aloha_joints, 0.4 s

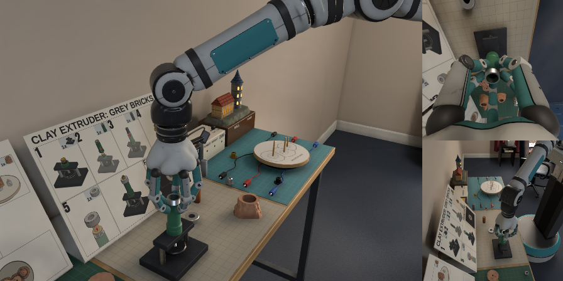R joints -35 73 46 0 61 -73, 654 414 148, 0 0 -100, -31 95 0, 27, tips 0 -22 146, 20 -8 147, 13 17 146, -12 18 146, -21 -6 147. Torso joints 855. Camera 356 998 584, 32 -85 -41, -93 -36 2
[-0.608, 1.280, 0.797, 0.000, 1.066, -1.276, 0.17, 0.000, -0.022, 0.146, 0.020, -0.008, 0.147, 0.013, 0.017, 0.146, -0.012, 0.018, 0.146, -0.021, -0.006, 0.147, 0.855]

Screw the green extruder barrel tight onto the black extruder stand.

[-0.607, 1.280, 0.798, 0.000, 1.066, -1.275, 0.28, 0.000, -0.031, 0.146, 0.028, -0.009, 0.147, 0.018, 0.024, 0.146, -0.018, 0.025, 0.146, -0.028, -0.009, 0.147, 0.855]
